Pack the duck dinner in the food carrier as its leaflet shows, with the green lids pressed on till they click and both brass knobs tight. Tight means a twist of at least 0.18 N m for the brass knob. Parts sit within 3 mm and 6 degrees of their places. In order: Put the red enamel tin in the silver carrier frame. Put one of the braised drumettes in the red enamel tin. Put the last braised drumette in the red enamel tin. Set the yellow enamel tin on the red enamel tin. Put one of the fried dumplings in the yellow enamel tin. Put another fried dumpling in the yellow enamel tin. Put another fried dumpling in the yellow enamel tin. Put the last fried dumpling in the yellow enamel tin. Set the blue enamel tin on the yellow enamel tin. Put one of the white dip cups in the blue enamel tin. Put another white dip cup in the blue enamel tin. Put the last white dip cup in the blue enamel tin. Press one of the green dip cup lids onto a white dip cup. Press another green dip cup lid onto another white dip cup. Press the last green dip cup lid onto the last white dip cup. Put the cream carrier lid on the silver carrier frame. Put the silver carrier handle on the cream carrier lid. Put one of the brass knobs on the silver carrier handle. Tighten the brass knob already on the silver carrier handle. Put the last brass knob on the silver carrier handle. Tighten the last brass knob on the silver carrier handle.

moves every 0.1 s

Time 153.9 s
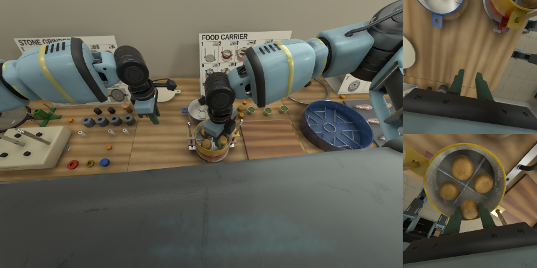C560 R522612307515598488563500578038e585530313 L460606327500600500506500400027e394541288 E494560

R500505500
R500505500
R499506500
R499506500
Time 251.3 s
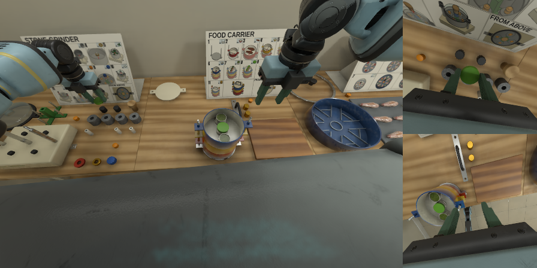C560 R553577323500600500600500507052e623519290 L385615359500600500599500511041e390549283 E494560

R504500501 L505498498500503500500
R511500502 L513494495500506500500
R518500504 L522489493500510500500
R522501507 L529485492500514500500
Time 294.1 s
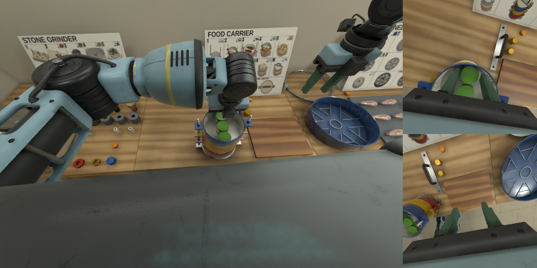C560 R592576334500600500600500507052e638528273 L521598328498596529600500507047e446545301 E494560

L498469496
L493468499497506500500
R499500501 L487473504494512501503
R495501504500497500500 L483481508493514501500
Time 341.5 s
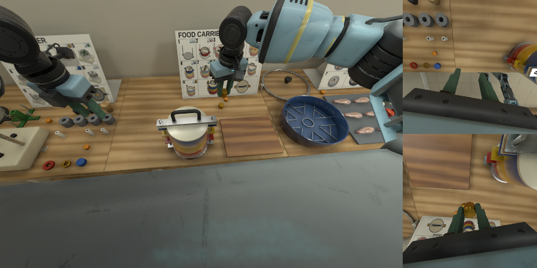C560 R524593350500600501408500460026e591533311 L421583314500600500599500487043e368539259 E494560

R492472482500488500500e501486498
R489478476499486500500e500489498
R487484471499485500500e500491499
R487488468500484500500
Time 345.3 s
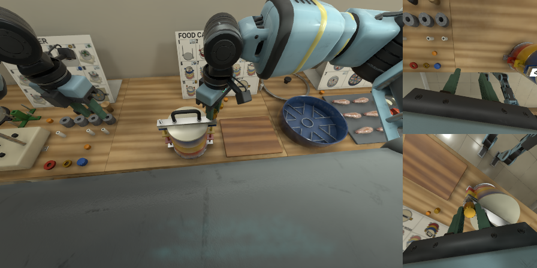C560 R512588319500600500439500421026e589531312 L421583314500600500599500487043e368539259 E494560

hold
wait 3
R500501500
R501501501
R501502501
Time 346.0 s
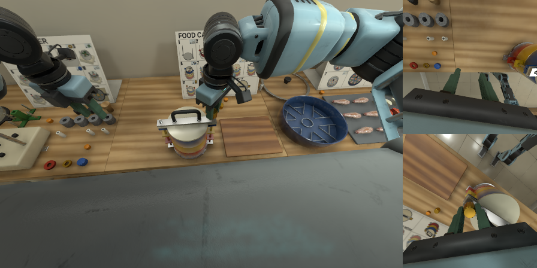C560 R512588320500600500439500421026e589531312 L421583314500600500599500487043e368539259 E494560

R501503501
hold
R500502502
R500502502
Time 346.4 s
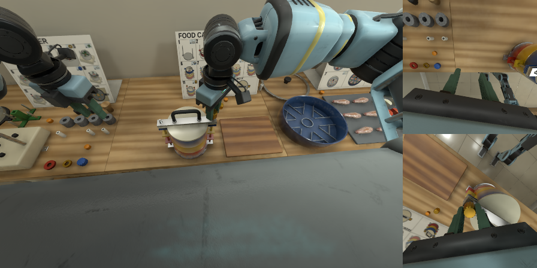C560 R512589320500600500439499421026e589531312 L421583314500600500599500487043e368539259 E494560

R501503502
R501503502
R501503502
hold
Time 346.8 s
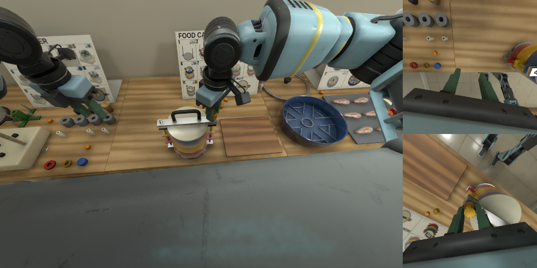C560 R512590320500600500439499421026e589532312 L421583314500600500599500487043e368539259 E494560

R501503502
R501503502
R500503502
R500503502
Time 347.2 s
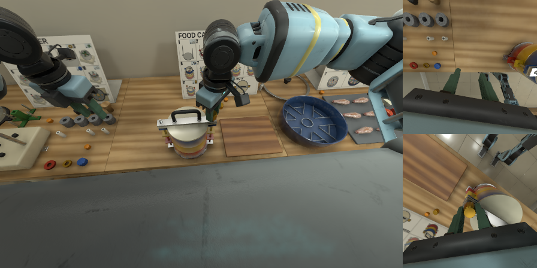C560 R512591320500600500439500421026e589532312 L421583314500600500599500487043e368539259 E494560

R500503502
R500500501500500500500
hold
hold
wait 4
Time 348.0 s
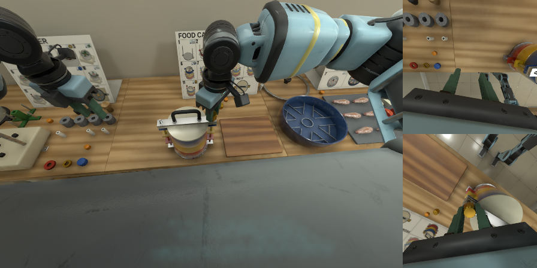C560 R512591320500600500439500421026e589532312 L421583314500600500599500487043e368539259 E494560

R500501501500504500500
R500501502500508500500
R500502502500513500500
R500502502501517500500
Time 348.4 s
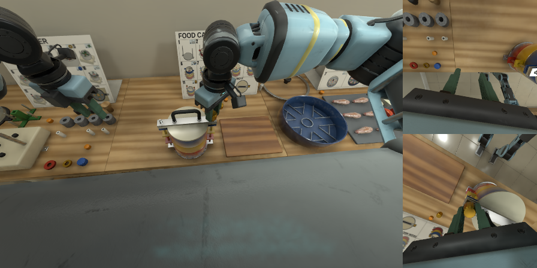C560 R512591320500600500428500430026e589533312 L421583314500600500599500487043e368539259 E494560

R500502502501521500500
R500501502500523500500
R500501501500524500500
R500501501500524500500
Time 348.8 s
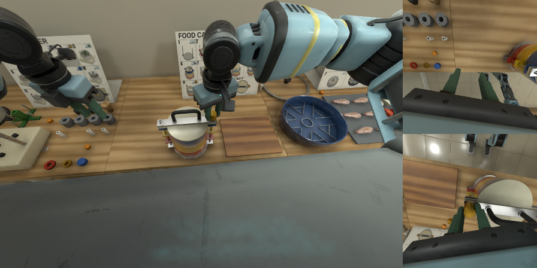C560 R512591320500600500409500458026e589533312 L421583314500600500599500487043e368539259 E494560

R500502501500524500500
R500502501501524500500
R500501501501523500500
R500501501500523500500
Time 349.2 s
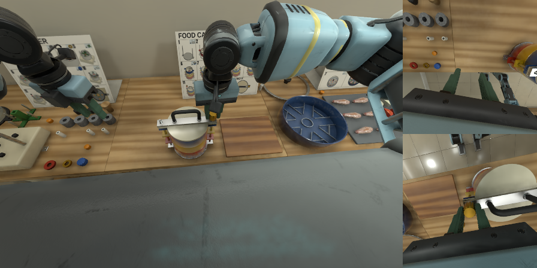C560 R512591320500600500400500491026e589533312 L421583314500600500599500487043e368539259 E494560

R500501501500524500500
R500502501500524500500
R500502501500524500500
R500501501500524500500
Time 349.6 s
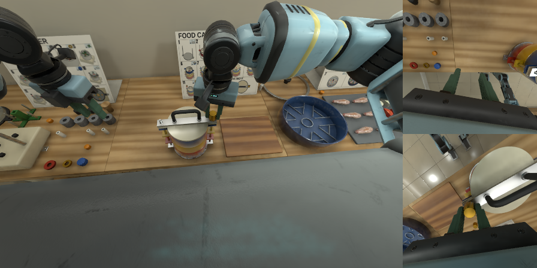C560 R512591320500600500404500526026e589533312 L421583314500600500599500487043e368539259 E494560

R500501501500523500500
R500501501500523500500
R500502501500524500500
R500502501500524500500
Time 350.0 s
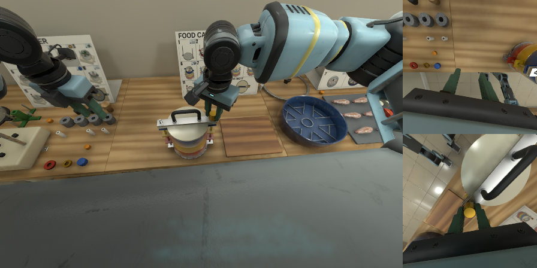C560 R512591320500600500418500557026e589533312 L421583314500600500599500487043e368539259 E494560

R500501501500524500500
R500501501500524500500
R500502501500524500500
R500502501500524500500
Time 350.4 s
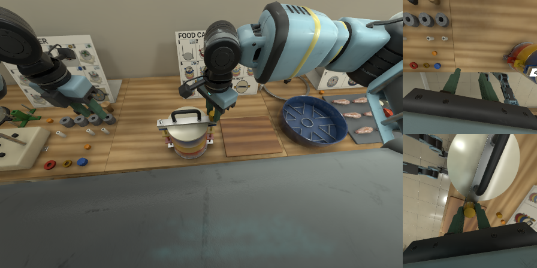C560 R512591320500600500439500579026e589534312 L421583314500600500599500487043e368539259 E494560

R500501501500524500500
R500501501500524500500
R500502501500523500500
R500502501500524500500
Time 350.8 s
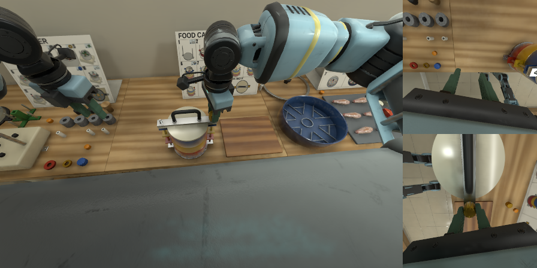C560 R513591320500600500474500597026e589534312 L421583314500600500599500487043e368539259 E494560

R500501501500524500500
R500501501500524500500
R500502501500524500500
R500502501500524500500
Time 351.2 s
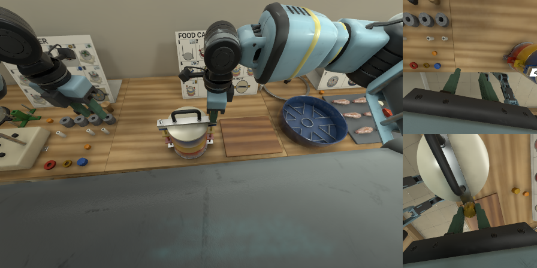C560 R513591320500600500509500600026e589534312 L421583314500600500599500487043e368539259 E494560

R500501501500523500500
R500501501500524500500
R500502501500524500500
R500502501500524500500
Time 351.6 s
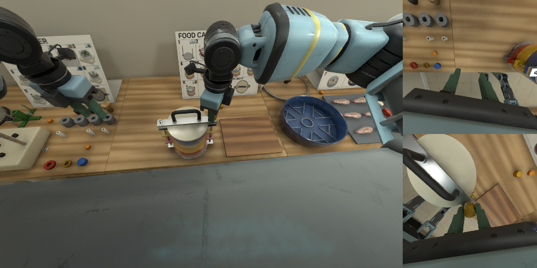C560 R513591319500600500542500591026e589534312 L421583314500600500599500487043e368539259 E494560

R499501501500524500500
R499502501500524500500
R500502501500524500500
R500501501500524500500
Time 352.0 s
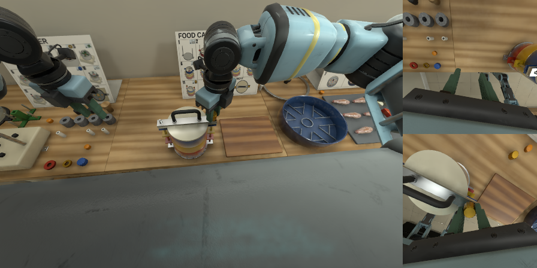C560 R512591319500600500568500574026e589535312 L421583314500600500599500487043e368539259 E494560

R500501502500524500500
R499501502500523500500
R499502502500524500500
R499502502500524500500
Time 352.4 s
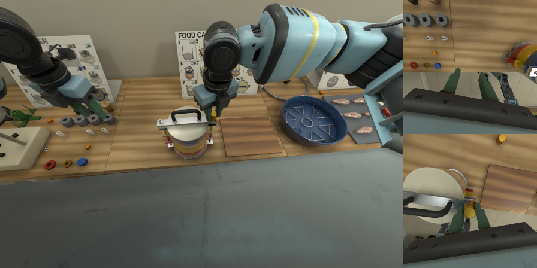C560 R512591319500600500591500542026e589535312 L421583314500600500599500487043e368539259 E494560

R500501502500524500500
R500501502500524500500
R500502502500524500500
R500501502500524500500
